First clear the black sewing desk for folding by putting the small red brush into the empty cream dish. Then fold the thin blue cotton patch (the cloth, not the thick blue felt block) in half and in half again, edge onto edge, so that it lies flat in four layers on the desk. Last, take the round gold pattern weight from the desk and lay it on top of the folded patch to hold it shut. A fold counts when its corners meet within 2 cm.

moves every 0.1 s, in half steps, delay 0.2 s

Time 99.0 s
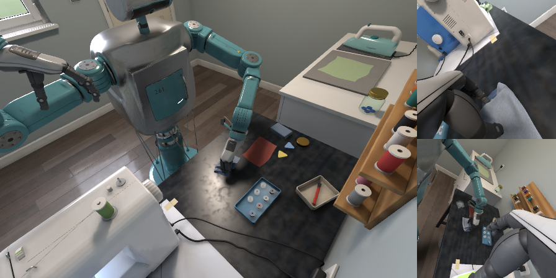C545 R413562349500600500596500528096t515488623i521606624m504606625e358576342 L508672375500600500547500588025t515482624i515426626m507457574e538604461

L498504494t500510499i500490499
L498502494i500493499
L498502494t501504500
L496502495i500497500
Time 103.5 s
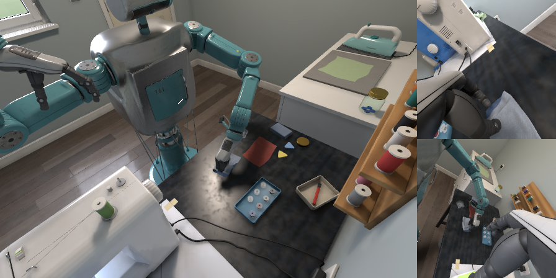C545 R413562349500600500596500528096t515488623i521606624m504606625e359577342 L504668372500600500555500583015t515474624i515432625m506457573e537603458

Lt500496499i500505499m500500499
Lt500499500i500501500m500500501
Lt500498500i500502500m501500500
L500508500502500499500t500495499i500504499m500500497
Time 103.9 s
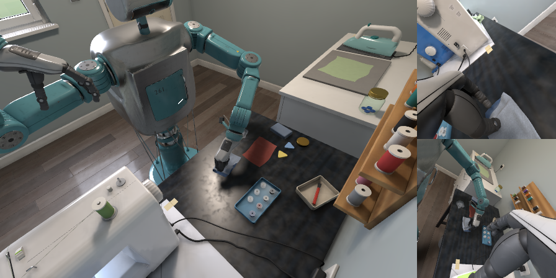C545 R413562349500600500596500528096t515488623i521606624m504606625e359577342 L503668372500600500557500582011t515472624i516435625m506457574e537603458

L501516502t500499500i500501500m500499500
L501518502502500499500t500502501i500498501m500500501
L501514502m500500502
L500510500
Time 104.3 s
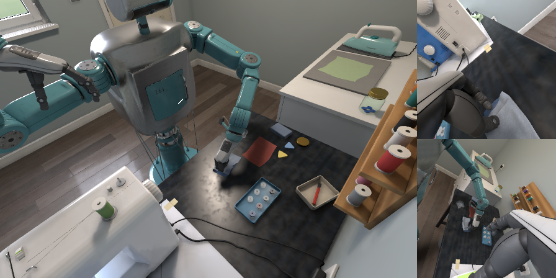C545 R413562349500600500596500528096t515488623i521606624m504606625e359577342 L503669372501600501557499582005t515468623i516439625m506456572e536603457

L500510500
hold
Li499498500
hold
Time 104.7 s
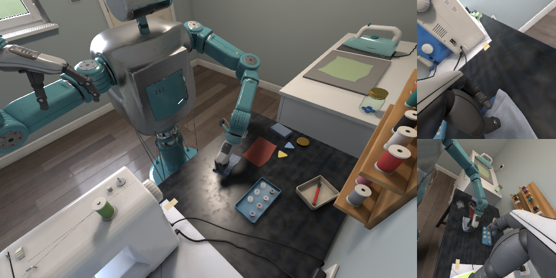C545 R413562349500600500596500528096t515488623i521606624m504606625e358577342 L503672372501600501557499582010t515471625i516437626m506456574e536605457

hold
Lt500495499i500502500
Lt500494499i500504500
Lt500494500i500505500
Lt500499500i500502500
Lt500495499i501507498m500500498
Lt500494498i501508498m500500497
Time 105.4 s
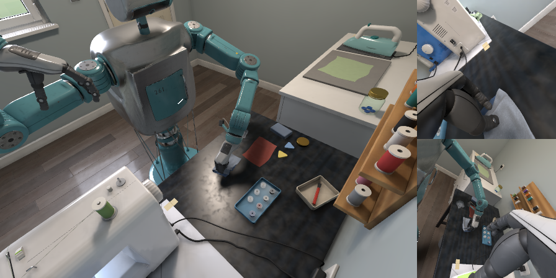C545 R413562349500600500596500528096t515488623i521606624m504606625e358577342 L503671372501600501557499582004t515466624i515439626m506456574e536605457

Lm500500497
Lm500500497
Lt500498500m500500497
Lm500500497
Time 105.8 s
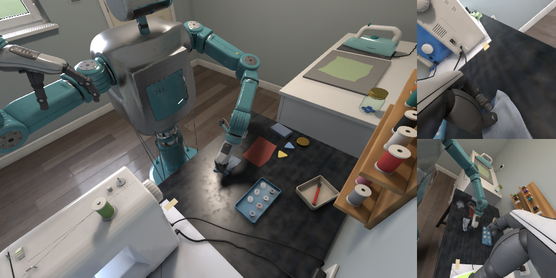C545 R413562349500600500596500528096t515488623i521606624m504606625e358577342 L503672372501600501557499582000t515461623i516446624m506456571e536605457

Lm500500497
Lt500498500m500500497
Li500502499m500500497
Lt500497499m500499498
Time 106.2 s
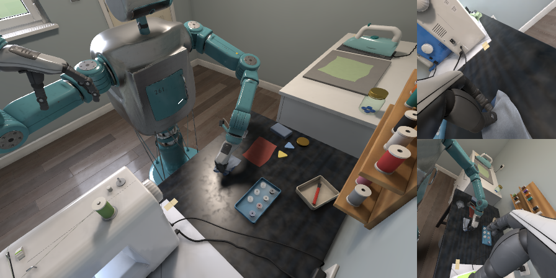C545 R413562349500600500596500528096t515488623i521606624m504606625e359577342 L503672372501600501557499582000t515461623i516446624m507456568e536605457

Li500503499
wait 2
L503494503497502503500
L505484506492502506500
L506472508488502510500
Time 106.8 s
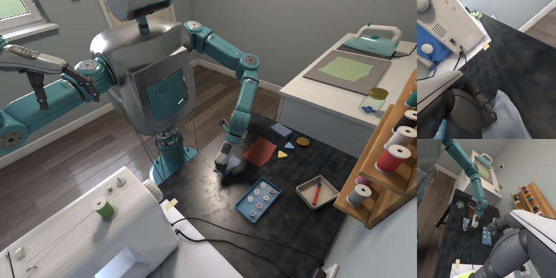C545 R413562349500600500596500528096t515488623i521606624m504606625e359577342 L503672372501600501557499582000t515460623i516446624m507455565e536605457

L506470511485502513500
L509470514480502517500
L513472518477504519500
L518476522475504520500
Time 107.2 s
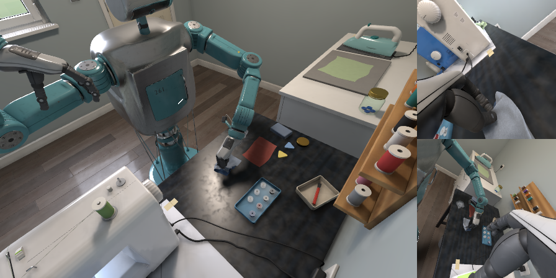C545 R413562349500600500596500528096t515488623i521606624m504606625e358577342 L504668373496600494558507581000t515460623i516446624m507455565e539606463

L520482525473504520500
L523494528473504520500
L524502529473504520500
L523508528477504519500
